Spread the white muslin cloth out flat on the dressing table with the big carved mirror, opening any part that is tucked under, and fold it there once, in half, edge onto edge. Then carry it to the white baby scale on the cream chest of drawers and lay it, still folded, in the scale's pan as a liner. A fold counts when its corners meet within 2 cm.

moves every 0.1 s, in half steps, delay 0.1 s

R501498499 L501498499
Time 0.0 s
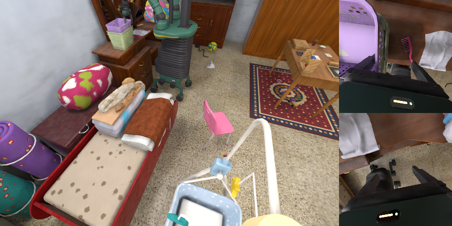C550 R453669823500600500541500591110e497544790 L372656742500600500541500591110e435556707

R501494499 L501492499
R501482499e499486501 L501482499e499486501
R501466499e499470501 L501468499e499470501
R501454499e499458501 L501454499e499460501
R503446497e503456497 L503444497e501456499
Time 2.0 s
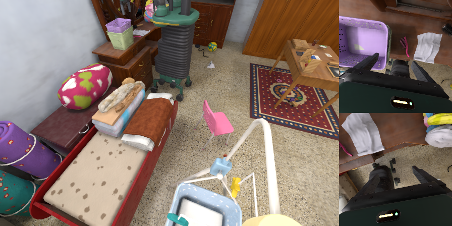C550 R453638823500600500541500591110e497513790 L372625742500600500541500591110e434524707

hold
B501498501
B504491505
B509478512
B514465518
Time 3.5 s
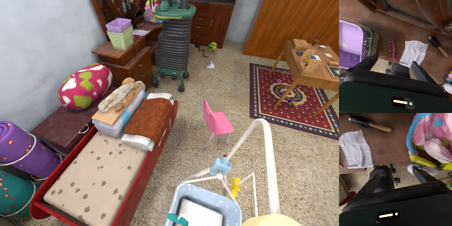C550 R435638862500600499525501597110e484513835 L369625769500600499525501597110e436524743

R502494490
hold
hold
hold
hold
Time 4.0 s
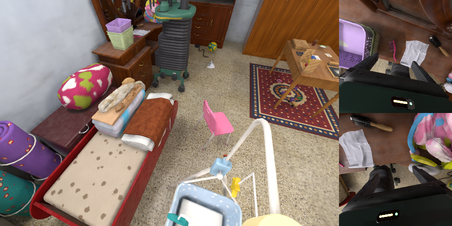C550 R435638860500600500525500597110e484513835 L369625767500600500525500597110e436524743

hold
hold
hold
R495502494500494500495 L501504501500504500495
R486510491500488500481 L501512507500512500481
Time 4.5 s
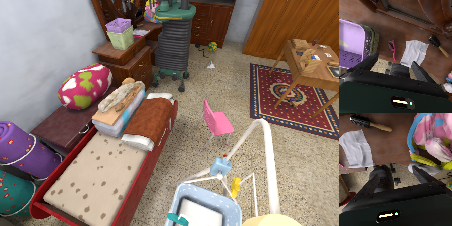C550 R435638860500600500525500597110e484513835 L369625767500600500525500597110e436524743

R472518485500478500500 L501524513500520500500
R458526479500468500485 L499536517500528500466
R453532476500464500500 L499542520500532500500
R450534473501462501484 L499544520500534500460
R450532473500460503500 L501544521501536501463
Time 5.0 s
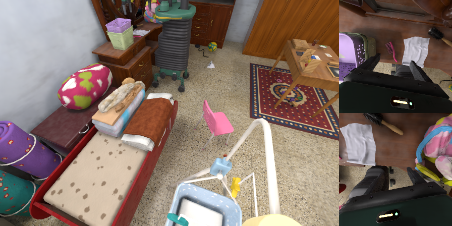C550 R426645855501600500500500600069e475517838 L369634771500600499546500589092e432528745

R450532473500460503484 L501544521501536501462
R453532473499462501500 L501542521500534500500
R450534473500462500485 L502542523500534500476
R448534474501460501500 L499544523501534501500
R450534473500460503492 L501544521501536501492
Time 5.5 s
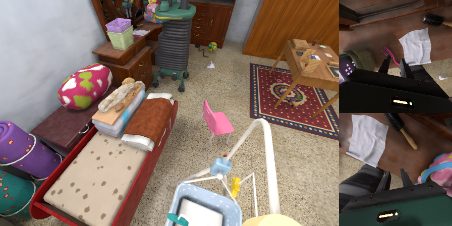C550 R412654849501600500465501594032e462524841 L368647777501600499572500569032e426534747

R453532473500462503500 L499544520501536501500
R451532474500462503500 L501544521500534500500
R450532473501460501500 L501544521500534500500
R450534473501460501500 L502544523501534501500
R450534473499460501500 L499544523501536501500
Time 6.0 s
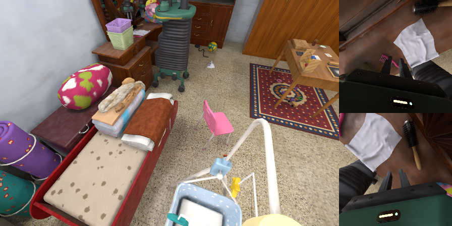C550 R398664842501600500434500575024e450534842 L368659783501600500590500543024e420541750

R451534474499462501500 L499542523500536500500
R451532474500462503500 L501542521500534500500
R451532474501460501500 L502544523501534501500
R451532474501460501500 L501544521501534501500
R450534473500462503500 L499544520501534501500
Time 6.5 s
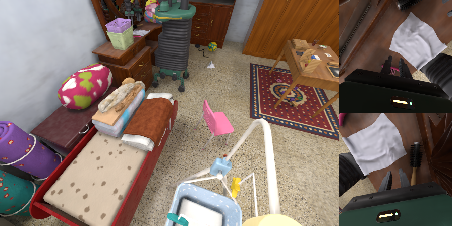C550 R385674835501600500411501546024e440547842 L368672789501600500599499512024e415551753

R451532474500464503500 L501542521500534500500
R457530477500466503500 L502538520500532500500
R468520483500474503500 L500528514501524501500
R479512487500482503500 L501516510501514501500
L501506504501506501500
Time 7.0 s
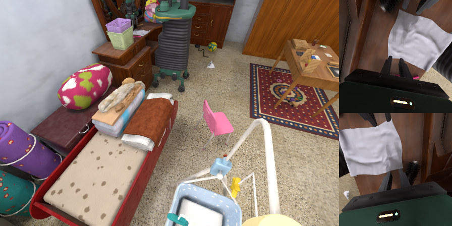C550 R373682830500600500402500519024e433561840 L367682794501600500599499485024e411561756

R499498499
R501496501500500500500
hold
hold
hold
L504496499
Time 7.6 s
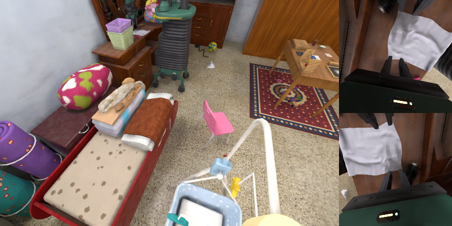C550 R373682830500600500401500517024e432563840 L367683795500600500599500484024e411562756

R504494499 L504494499
L504494499
hold
L503496500
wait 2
R497506497 L497506497500502500500
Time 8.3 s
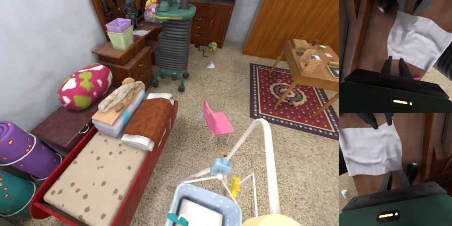C550 R373682830500600500401500517024e432562840 L367682795500600500599500484024e411561756

R492516497 L490518495
R483534497500502500500 L480536494500502500500
R477550496 L473548495
R480558497501502501500 L476556495499502501500
R486554497501502501500 L482554495
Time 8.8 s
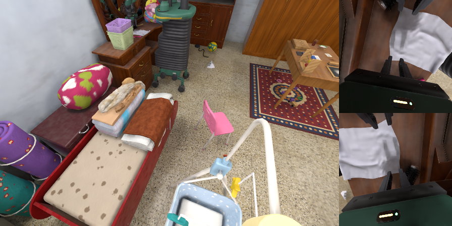C550 R370689829501600499402501518024e430571839 L364689794501600500598499483024e409569756

R493542498 L492544497501502501500
R499530499 L499530499
R501518499 L501516499
R503510500 L503508497
R504502499 L504502499
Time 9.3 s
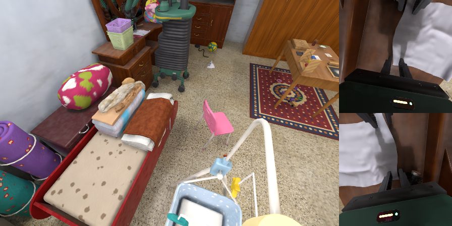C550 R367700829500600500402500518024e428582837 L361700793501600500598499481024e407580757

R507498499500500500497 L506498500500500500497
R507496499 L508496500500500500496
R508496500499500501497 L509496497500500500508
R510496499 L509496497499500501497
R509496497500500500497 L509496497
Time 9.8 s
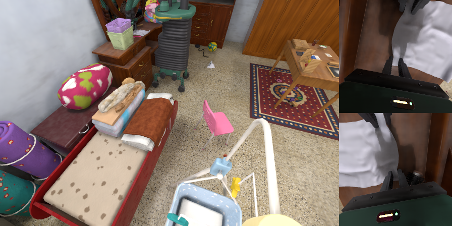C550 R368701829500600500402500518018e428581837 L362701793501600500598499481020e407579757

R509496497 L510498499500500500497
R509496497500500500497 L509498497
R507496499 L506496500500500500497
R504494502500500500497 L504494499
L503494500500500500497
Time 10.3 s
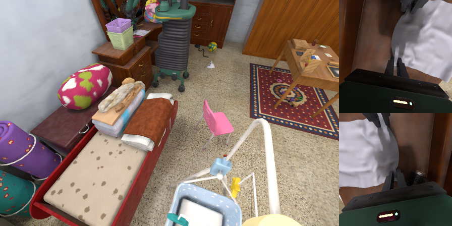C550 R370701828500600500402500518012e428579837 L363701793500600500598500481011e408578758

R503492500500500500497 L501492499
R506480497 L507480499500500500497
R513464496 L514466498
R519458496 L517458498
R517460498 L516458496
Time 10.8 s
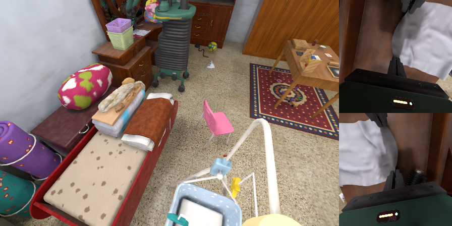C550 R371697828500600500402500518006e429575838 L365697793500600500598500481001e408574757

R510474499 L511472498
R504488499
hold
hold
hold
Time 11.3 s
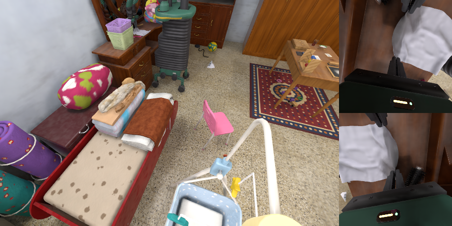C550 R373692828500600500402500518006e430570838 L367692792500600500598500481001e409568757

hold
hold
R501496501 L503496500
R503486506500496497500 L508486503500496497500
R507472513500490494500 L518472510500490494500
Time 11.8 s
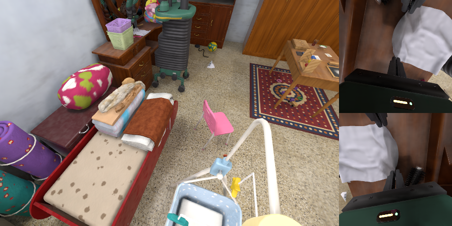C550 R373692828500600500402500518006e430570838 L367692792500600500598500481001e409568757

R511450523500482492500 L532452522499480490500
R515434533499474487500 L547434533500474486500
R516424540499470482500 L555422539501470483500
R517420542501466480500 L558420541501468480500
R516422540501466480500 L558420544501466480500
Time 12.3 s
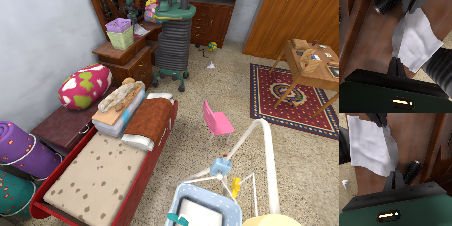C550 R375679835510600500400510501006e432565843 L375679799510600501600490499001e412560757

R517424539503466480500 L559422546502466479500
R519426537503466480500 L559424546505466479500
R519426535506466480500 L558428547505466479500
R519428535508466482500 L556430548506466480500
R519432532508466482500 L558432550508466482500
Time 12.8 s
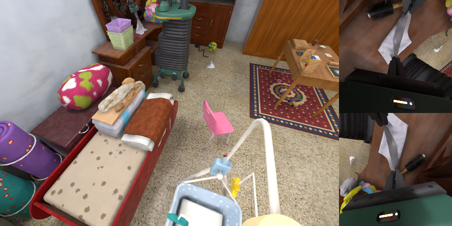C550 R379660845525596508408526471006e434561844 L390660811525596509592473529001e418550757

R519436532509468480500 L558432550509466480500
R519438532510468482500 L556436551510466482500
R520440530512466483500 L554440551512468483500
R520442528512466483500 L555442553512466483500
R522444526513466485500 L553444554512466483500
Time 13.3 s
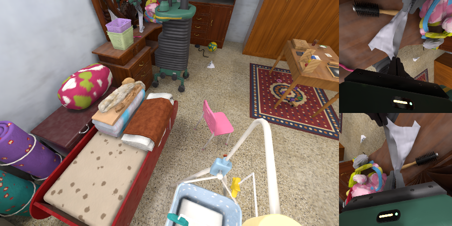C550 R383643854535590525426543448006e435557841 L404644824535590525574457552001e423540755

R525448526515468486500 L552448555513466485500
R525452526515468486500 L551452557515468486500
R523456525516466488500 L549456555516468488500
R525462523516466488500 L548460557517466489500
R526466522516468491508 L548466557517466489500
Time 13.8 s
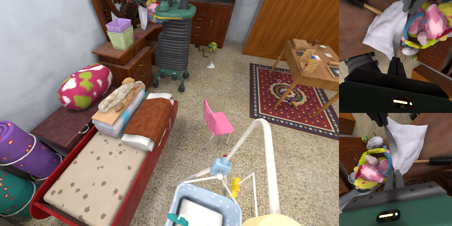C550 R389631861535582546451558435005e439548838 L418631839535582546550443565001e429533752

R525470521516470491500 L545470557519468491500
R523474519514470492500 L541474552517470492500
R518482513511478495500 L530482538511478495500
R512488507507486496500 L520488525509486497500
R506492503 L509492513
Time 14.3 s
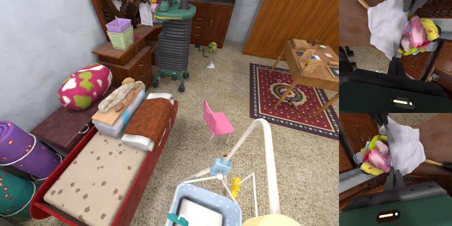C550 R395624867526572564473569433006e445538835 L428625853526572564527431567001e433529750

hold
hold
R503498497501500501500
hold
hold
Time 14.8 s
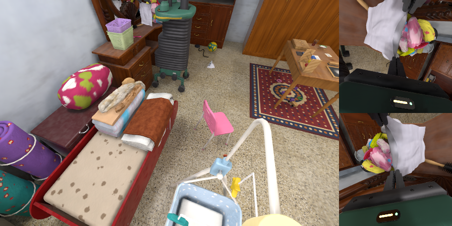C550 R395624867525571566476571434006e446537835 L429624855525571566525429566001e433529749

hold
hold
L500498497
L502498496
hold
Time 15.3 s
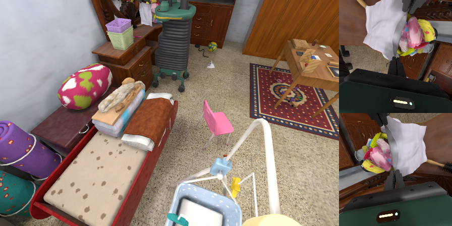C550 R395624867525571566475571434006e446537835 L429624855525571566525429566001e432529749

hold
hold
hold
hold
hold
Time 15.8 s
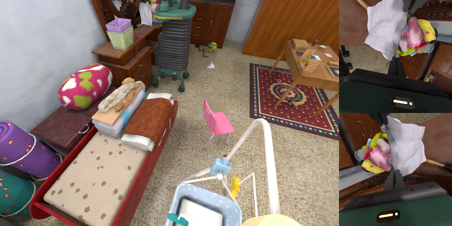C550 R395624867525571566475571434006e446537835 L429624854525571566525429566001e432529749

hold
hold
hold
hold
hold
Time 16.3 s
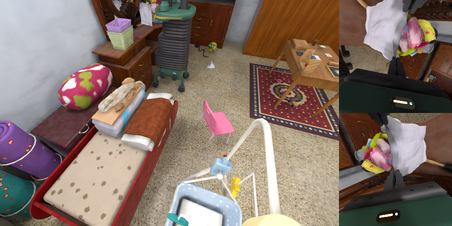C550 R395624867525571566475571434006e446537835 L429624854525571566525429566001e432529749

hold
hold
hold
hold
R502506490497500500500 L502506490497498500500
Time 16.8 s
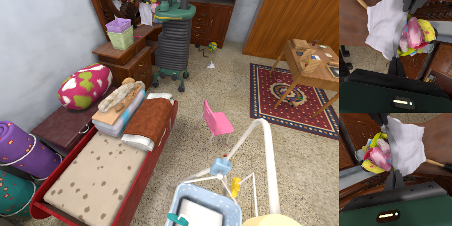C550 R395624867525571566475571434006e446537835 L429624854525571566525429566001e432529749

R501518480496500501500 L501520480496498501500
R498536463491500503500 L498538463491500503500
R496554449487500504500 L496552449487500504500
R489564439484500507500e480528502 L489564439484500507500
R482570434483500508500 L484570433484500507500
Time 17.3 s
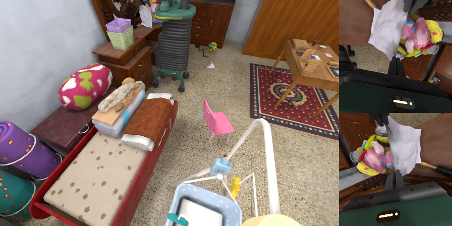C550 R394632861524575562474566430006e444540834 L429632848523575562525434570001e432529749

R478572433480500508500 L480572431481500506500
R477572431480500508500 L474574431481500506500
R474572431483500508500 L475574433481500506500
R474572431483498508500 L477572431481500506500
R474572431480498508500 L475572430480500508500
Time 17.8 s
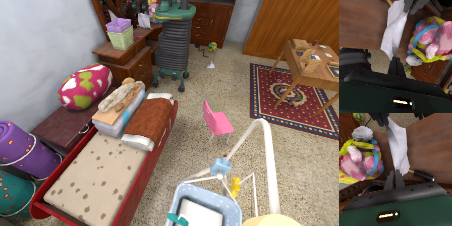C550 R388651843519585549471553420006e437550832 L422652831519584550529446579001e428533750

R474572431480500508500 L475572430480500508500
R474572434481500509500 L475572433481500506500
R474572434481500509500 L475572433481500506500
R474572431483500508500 L474572431481500506500
R474572431481500506500 L474570431480500508500
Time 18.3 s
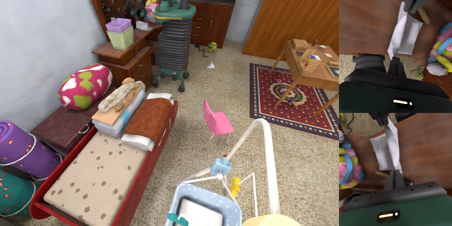C550 R381671826513593535468537413006e431563829 L415671813514592536532462587001e423540753

R475570433481498509500 L475570433481500509500
R475566436481498509500 L475566436483500508500
R476556440486500508500 L478556438486500505500
R478544444489500505500 L481544444489500505500
R480534450490500504500 L482534448490500504500
